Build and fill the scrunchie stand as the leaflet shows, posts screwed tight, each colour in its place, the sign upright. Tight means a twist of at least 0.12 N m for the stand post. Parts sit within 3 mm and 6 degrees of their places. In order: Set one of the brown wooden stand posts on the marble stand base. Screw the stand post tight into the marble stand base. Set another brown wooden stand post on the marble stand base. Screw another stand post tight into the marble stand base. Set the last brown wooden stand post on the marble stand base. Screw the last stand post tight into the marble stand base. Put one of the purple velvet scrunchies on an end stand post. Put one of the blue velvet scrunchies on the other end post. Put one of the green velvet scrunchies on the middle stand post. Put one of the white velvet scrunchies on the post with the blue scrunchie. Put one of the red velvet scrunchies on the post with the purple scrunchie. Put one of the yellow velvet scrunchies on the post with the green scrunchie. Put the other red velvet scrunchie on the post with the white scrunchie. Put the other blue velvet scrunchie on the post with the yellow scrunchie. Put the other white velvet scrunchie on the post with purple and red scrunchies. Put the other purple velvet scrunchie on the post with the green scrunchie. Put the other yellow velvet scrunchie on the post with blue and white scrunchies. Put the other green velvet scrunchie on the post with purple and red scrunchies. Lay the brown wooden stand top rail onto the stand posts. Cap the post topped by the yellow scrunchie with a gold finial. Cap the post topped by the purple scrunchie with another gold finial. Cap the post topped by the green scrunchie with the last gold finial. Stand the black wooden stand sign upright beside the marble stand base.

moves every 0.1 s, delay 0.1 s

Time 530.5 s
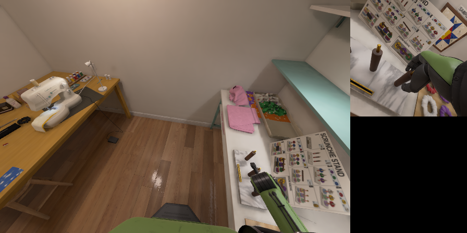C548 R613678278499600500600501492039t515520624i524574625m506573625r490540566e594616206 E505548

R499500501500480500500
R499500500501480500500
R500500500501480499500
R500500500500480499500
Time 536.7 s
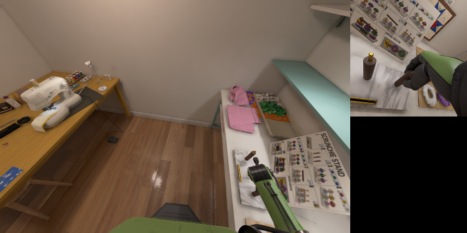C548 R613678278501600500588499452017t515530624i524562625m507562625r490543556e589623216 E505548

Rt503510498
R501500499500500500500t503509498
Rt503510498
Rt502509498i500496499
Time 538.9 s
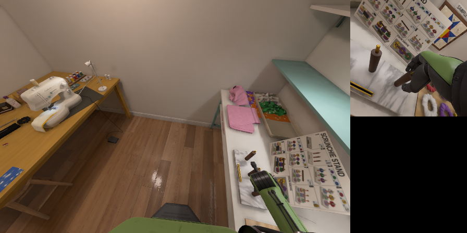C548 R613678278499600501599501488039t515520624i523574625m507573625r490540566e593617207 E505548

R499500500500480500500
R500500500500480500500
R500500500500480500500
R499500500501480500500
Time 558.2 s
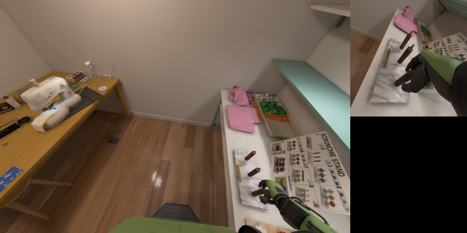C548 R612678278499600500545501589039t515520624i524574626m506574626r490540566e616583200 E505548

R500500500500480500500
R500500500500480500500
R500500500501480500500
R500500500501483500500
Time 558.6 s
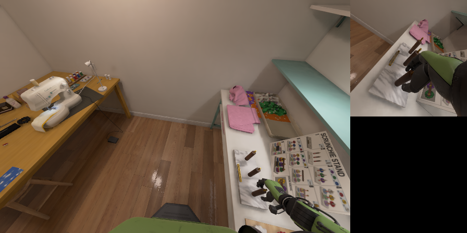C548 R612678278500600500517500599039t515520624i524574626m506574626r490540566e620577204 E505548

R499499499501487500500
R499499500501492500500
hold
hold
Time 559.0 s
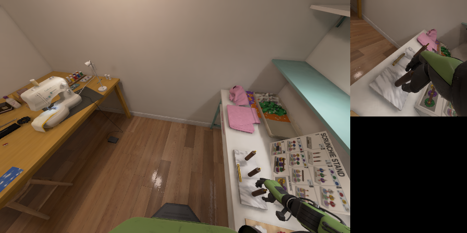C548 R612678278499600501504499600039t515520624i524574626m506574626r490540566e621575205 E505548

hold
Rt500509500i500491500m500491500
Rt500505499i499497499m500497499
R500500500500503500500t501520496i498490498m500490497r500500498
R500500500499507500500t500504500i500494500m500494500r500500501
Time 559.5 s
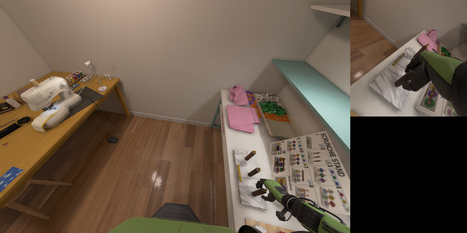C548 R612678278499600501506499600025t515528624i523568625m506569625r490540565e621576205 E505548

R500500500499513500500t500501501i500497501m500496501r500500501
R500500501499517500500t500493501i501504501m500497501
R500500500499519500500t502513496i499495498m500496498r500500499
R500499500500519500500t503530489i498485495m499486494r500500497
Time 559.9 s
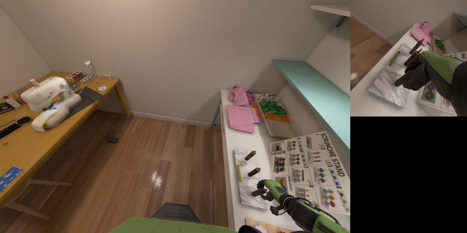C548 R612678278499600499528501596021t515529624i524566625m506563625r490540566e619579203 E505548

R499500500500518500500t504536485i498480493m499484492
R499499500501518500500t503528489i498485495m499487494r500500497
R499499500501518500500t504526490i498486496m500488495r500500497
R500500500501519500500t504523491i497488496m500489495
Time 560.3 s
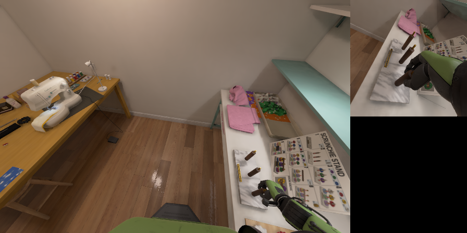C548 R612678278499600500553500585015t514532624i525563625m506561624r490540562e615585199 E505548

R500500500500519499500t504520493i498490497m500492497r500500497
R499500500500519499500t504515495i498492498m500494498r500500497
R500500500500518500500t504512496i498494498m500496498
R500499501500518500500t503509498m500497499r500501497
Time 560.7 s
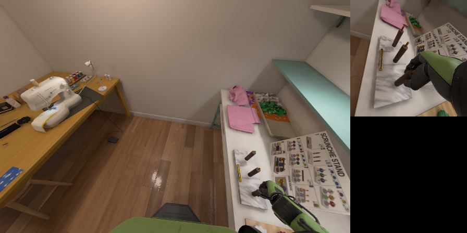C548 R612678278500600501574500567016t514532624i524564625m506562625r490540559e609594197 E505548

R500500501500519500500t503507498i498495498m500498499
R500500501500519500500t502508498
R500499500500518500500t503510498m500497499r500501499
R500499500500518500500t503513496i499493498m500496498r500502499
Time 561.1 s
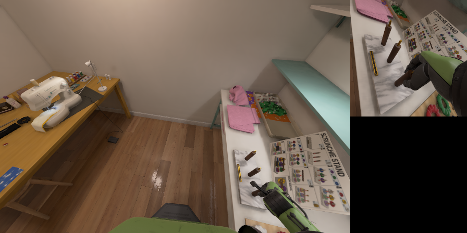C548 R612678278500600501590500545017t515531624i524564625m506562625r490542556e603602197 E505548

R500500500500519500500t503515496i499492498m500495498
R500500501499519500500
R500500501499518500500m500495498
R500500500500518500500t503514496
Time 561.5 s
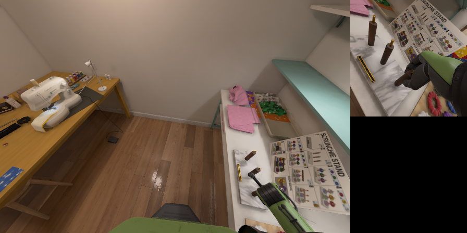C548 R612678278499600500598501518016t514532624i524564625m506562624r490543556e598611201 E505548

R501500500500519500500t504512496
R501500500500519500500t504511497m500496499
R501500500500519500500t503511497i499494498m500497499
R501500500500519500500
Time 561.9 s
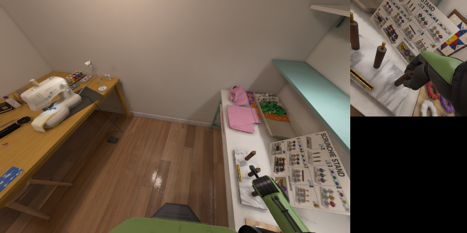C548 R613678278499600501600501491016t515531624i524563625m506561624r490543556e594616206 E505548

R501500500499518500500t503511497m500498499
R501500500499518499500t503511497i499495499
R501500500500519499500
R501500500500518499500
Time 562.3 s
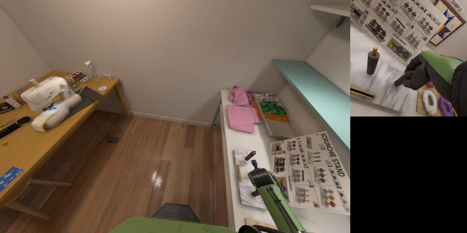C548 R613678278500600501593500464017t515531624i524563625m506561624r490543556e590621212 E505548

R501500500499514499500
R501500500499510499500
hold
R501501500500502500500t503510498m500499500
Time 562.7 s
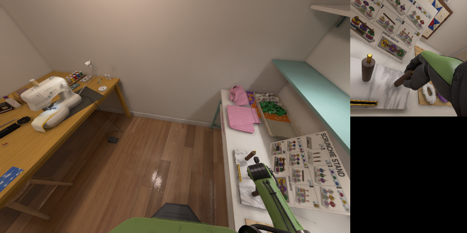C548 R613678278501600500587499450017t515531624i524563625m506561624r490543556e588623216 E505548

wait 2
Rt503507498i499496499
Rt501502500i500499500m500499500
Rt500499500i500501500m500501500
Rt500498500i500502500m500502500
Rt500497500i500504500m500504500
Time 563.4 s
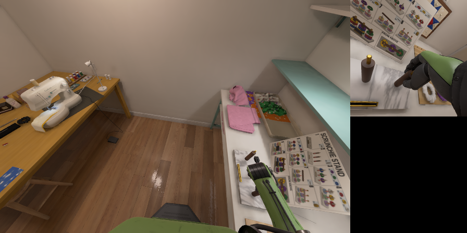C548 R613678278501600500586499449020t515529625i524565625m506563625r490543556e588623216 E505548

R501500499t500496500i500505500m500505500
Rt501491500i500508500m500509500r500498504
Rm500508500r500497506
Rt500495500r500498507
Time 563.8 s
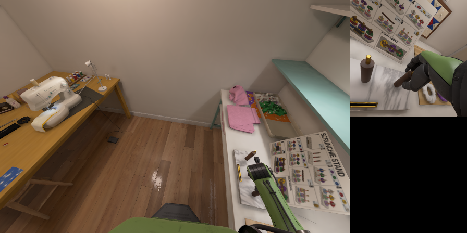C548 R613678278501600500586499449036t515521625i524572625m506571625r490541559e588623216 E505548

Rr500499506
Rr500500504
Rr500500503
R500499500500499500500
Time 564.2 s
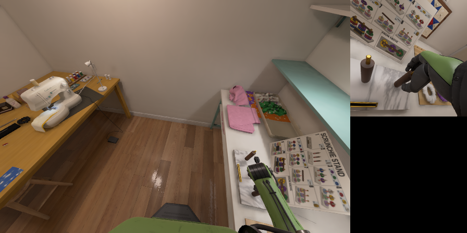C548 R613678278501600500586499449039t515520625i524574625m506573625r490540565e588623216 E505548

R500499500500496500500
R500500500500492501500
R500500500501487501500
R500499501501483501500
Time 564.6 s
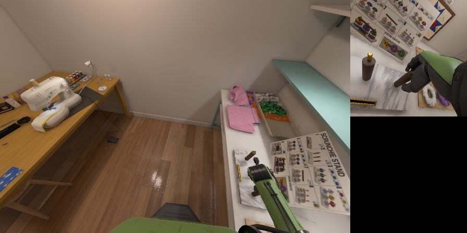C548 R613678278501600501591500460039t515520625i524574625m506573625r490541566e590622213 E505548

R500499500500480501500
R500500500500480501500
R500500500500480501500
R500500500500480500500
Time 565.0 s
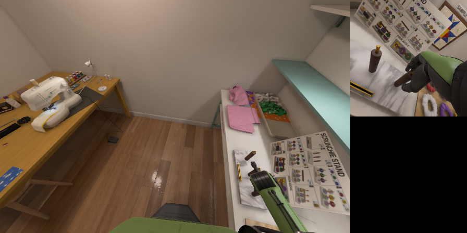C548 R613678278499600500599501488039t515520625i524574625m506573625r490541566e593617207 E505548

R499500500501480500500
R499500500501480500500
R499500500500480500500
R500500500500480500500
